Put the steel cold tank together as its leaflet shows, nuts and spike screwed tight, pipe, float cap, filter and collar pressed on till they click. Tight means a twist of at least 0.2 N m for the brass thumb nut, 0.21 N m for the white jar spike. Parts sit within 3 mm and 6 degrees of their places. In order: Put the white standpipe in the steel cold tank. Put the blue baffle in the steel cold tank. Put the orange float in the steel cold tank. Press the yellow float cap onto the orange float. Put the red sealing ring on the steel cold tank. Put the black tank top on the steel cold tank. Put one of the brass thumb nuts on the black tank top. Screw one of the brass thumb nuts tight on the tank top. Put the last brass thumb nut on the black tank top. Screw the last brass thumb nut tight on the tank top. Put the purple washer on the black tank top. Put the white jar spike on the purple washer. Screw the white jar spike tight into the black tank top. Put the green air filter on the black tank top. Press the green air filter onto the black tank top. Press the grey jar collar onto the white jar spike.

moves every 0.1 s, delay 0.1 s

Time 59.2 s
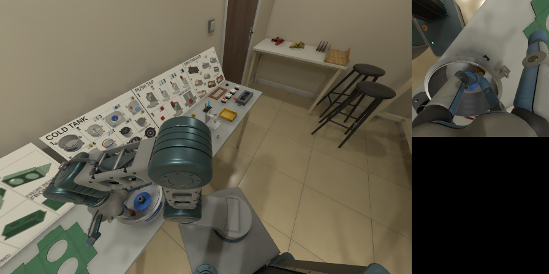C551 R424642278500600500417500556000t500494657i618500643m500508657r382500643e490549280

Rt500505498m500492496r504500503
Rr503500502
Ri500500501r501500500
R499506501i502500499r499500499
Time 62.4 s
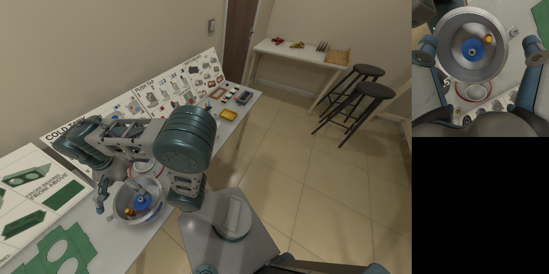C551 R423632299500600499411501545160t500389646i610500647m500610647r389500646e491549288

R494499554501488501500r501500501
R495502554501488500500
R496512548501490500500
R498528539501493500500
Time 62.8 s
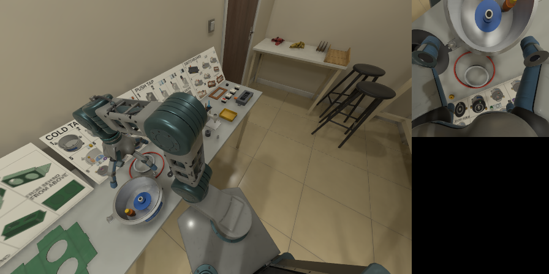C551 R420631325500600499404500526160t500392648i608500648m500608648r392500648e485549298

R499540525501496500500
R500545511
R500541502
R501531499
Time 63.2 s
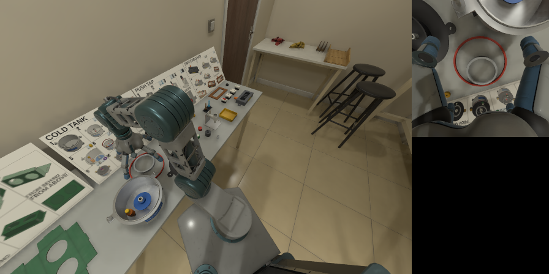C551 R420643337501600499402501519160t500392648i608500648m500608648r392500649e477550307

R501518499
R501507499500500501500
hold
R500500500
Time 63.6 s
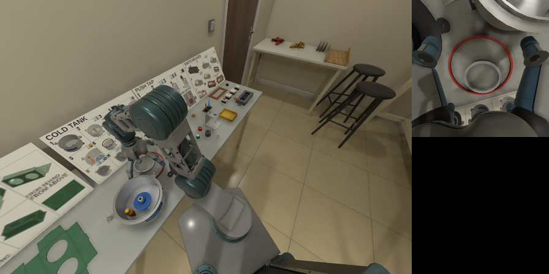C551 R420654337500600500402500519160t500392648i608500648m500608648r392500649e474551308

hold
R500501500
R500508501
R499517502
R500524502
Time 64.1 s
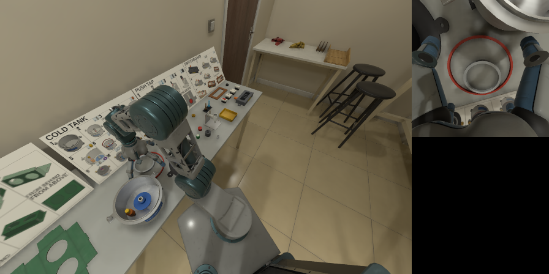C551 R420656337500600500402500519160t500392648i608500648m500608648r392500649e474551309

R500526502
R500522501
R500516500
R500508500
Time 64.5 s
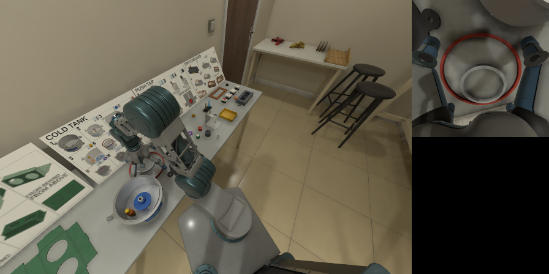C551 R420666338500600500402500519160t500392648i608500648m500608648r392500649e468554312

hold
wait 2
Rt500512508i489500508m500489508r512500508
Rm500488508
Rt500512508i488500508m500488508r512500508
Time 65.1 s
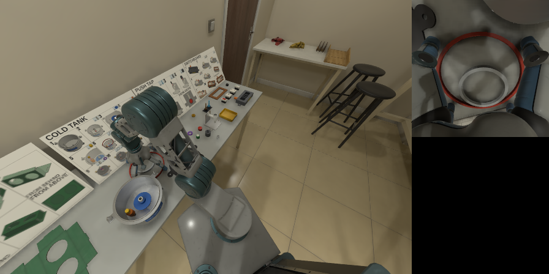C551 R419668338500600500402500519160t500394650i606500650m500606650r394500650e467554313

Rt500501500i497500501m500498501r502500501
Rt500503500i493500502m500495501r505500501
Rt500505501i491500503m500492502r507500502
hold
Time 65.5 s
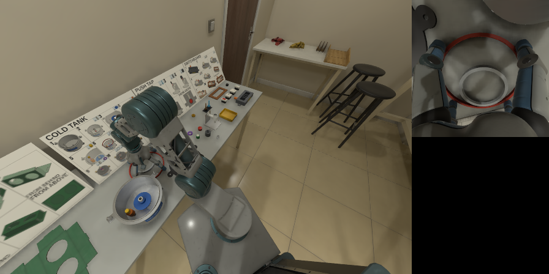C551 R419667338500600500402500519160t500400654i601500654m500600654r400500654e467554313

Rt500508504i488500505m500490505r510500505
hold
Rr510500504
Rm500490504
hold
R500497500
R500492499
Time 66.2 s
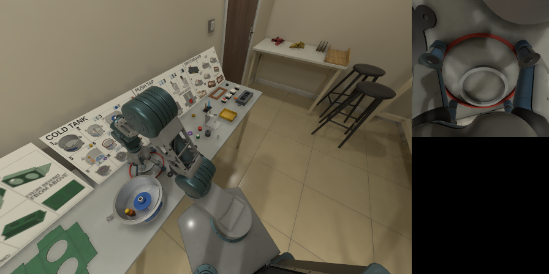C551 R419667338500600500402500519160t500401654i600500654m500599654r401500654e467554313

R499484500
R498476500
R498464501
R498452501
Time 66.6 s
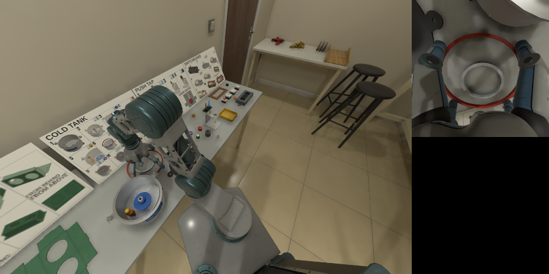C551 R419659338500600500402500519160t500401654i600500654m500599654r402500654e470553311

R499445501
R499445499
R502451488500498499500
R506460474500495499500
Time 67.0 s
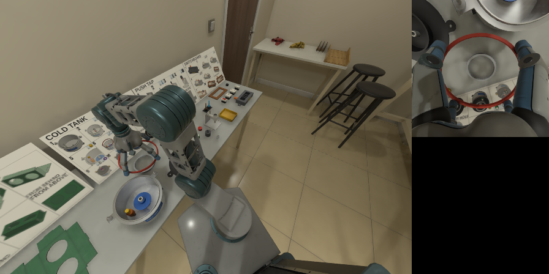C551 R419637337499600500402499519160t500401654i600500654m500599654r402500654e479550306

R511474459500491500500
R515485451500488500500e526498474
R516491447499487499500i488499505m501491504r508499504
R515494444499486499500
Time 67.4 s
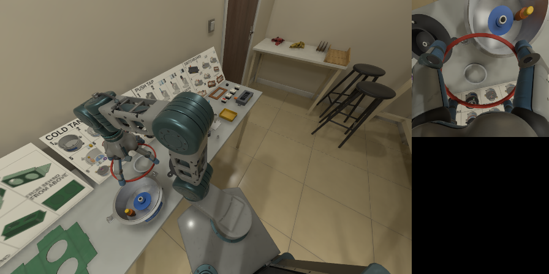C551 R424627321499600501400499506160t500401654i600500654m500599654r402500654e489548297

R515499444499486499500
R515505445500486499500
R513515452500489499500
R510524462499492500500
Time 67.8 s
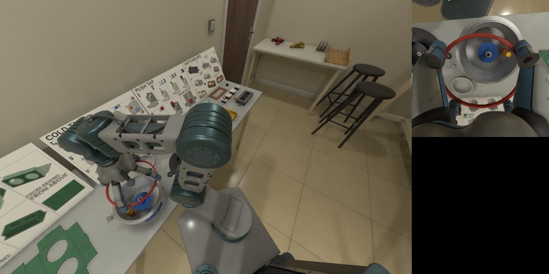C551 R430628298500600501401500486160t500401654i600500654m500599654r401500655e500550290

R506526478
R503521491
R501512498
hold
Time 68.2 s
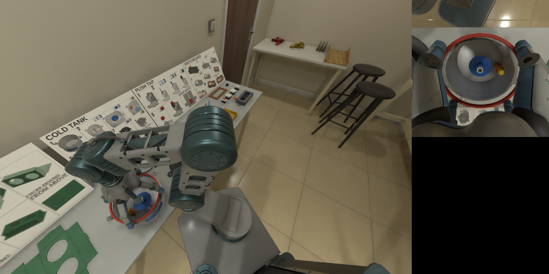C551 R432637290500600500402500482160t500401654i599500654m500599654r401500655e501550289

R501500500
hold
Ri488499505m501491504r508499503
R500502501
R501504502
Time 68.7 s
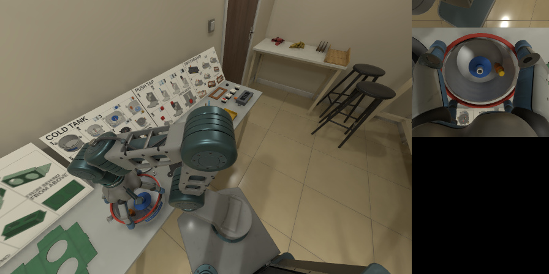C551 R432638290500600500402499482160t500401654i599500654m500599654r401500655e501550289

R501507502
R500508501
R500507500
hold
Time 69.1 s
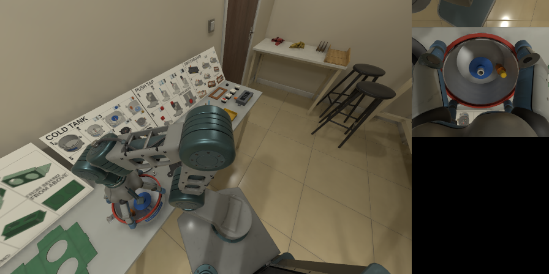C551 R432640290500600500402500482160t500401654i599500654m500599654r401500655e500550289

hold
Rt500505502i491499504m501493503r506499502
R500501500500500500500t500502501i497500501m500498501r502500501
Rt500499499i501500499m500501499r499500499
Rt500497498i503500498m500503498r497500498
Rt500495497i505500497m500505497r495500497
Rt500491493i509500493m500509493r491500493
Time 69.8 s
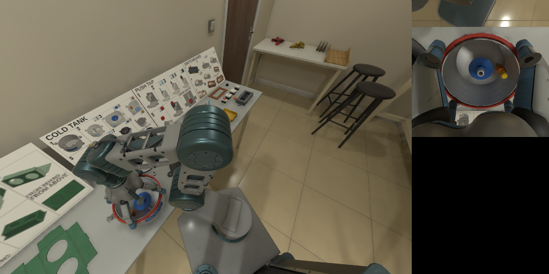C551 R432641290500600500402500482160t500400653i601500653m500601653r400500653e500550289

Rt500493495i506500495m500507495r493500495
Rt500496497i504500497m500504497
R500499500
R500494500
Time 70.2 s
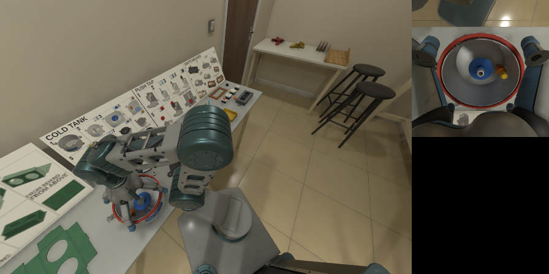C551 R432641290500600500402500482160t500392648i608500648m500608648r392500648e500550289

R500489500
R500487499
R500489499
R500494500
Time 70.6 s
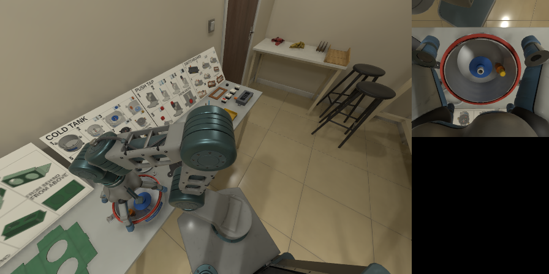C551 R432638290500600500402500482160t500391648i609500647m500609648r392500648e501550289

hold
hold
hold
R505492506t500511508i489500508m500487509r511500508
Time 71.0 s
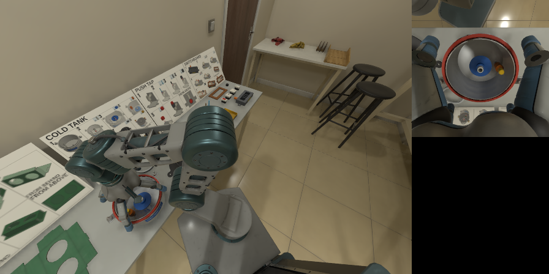C551 R432636290500600500402500482160t500391648i609500647m500609648r392500648e502551289

R511485514
R520488527t500512507i488500507m500487508r512500507
R528497538t500513504i486500505m500485504r513500505
R533502543t500513502i487500503m500484502r513500503
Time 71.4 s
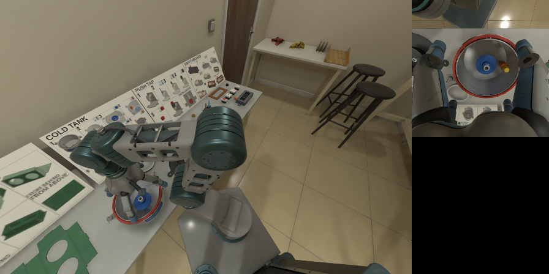C551 R435632294499600500402499482160t500401654i601500654m500599655r400500654e507552290

R534503543t500512502i491500502r509500502
R534503542t500513500i487500500m500489499r513500500
R533504544t500512500i488500500m500489500r511500500
R532505545t500509500i488500500m500496500r511500500
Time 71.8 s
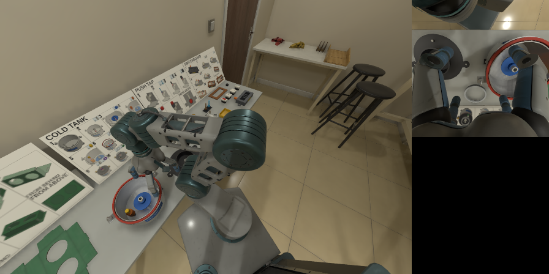C551 R450633314499600499402499481144t500418658i586500658m500581658r415500658e518555292

R531507546501500499500i495500500m500495500r504500500
R531511545t500502500i495500500r504500500
R530516542
R526524534t500508500i487500501m500489501r512500501
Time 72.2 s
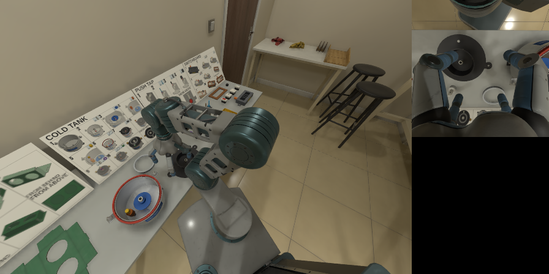C551 R463636333500600499402500481128t500427658i575500657m500574658r424500658e521554293

R519530526t500502500i496500500m500497500r503500500
R511528516t500499500i501500500m500501500e495494517
R504522507501499500500r497500499e502495522
R501512502e505497516
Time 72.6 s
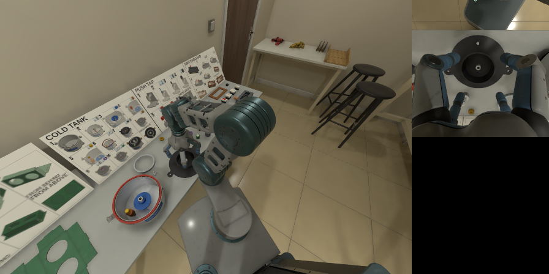C551 R472647344500600499402500481120t500430658i568500658m500569658r430500658e519551299

Re503499507
Rr499500500
hold
hold
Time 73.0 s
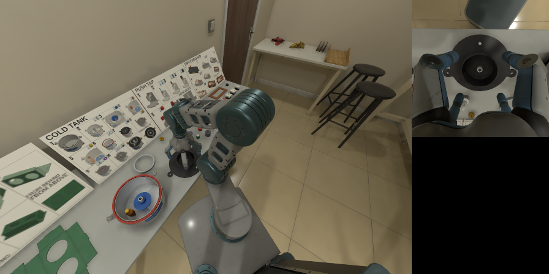C551 R472650345500600500402500480125t500428658i572500658m500572658r428500657e520550304

R499508501e499498509
R499517502e496496519
R500523503e494496525
R500524502e493497524
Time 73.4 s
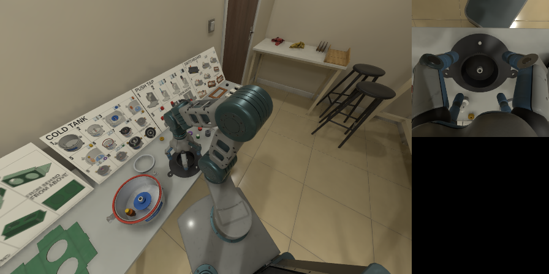C551 R472653345500600500402500480125t500428658i572500658m500573658r427500658e519549308

R501521500e493499518
R501515500e494500512
R500508500
hold
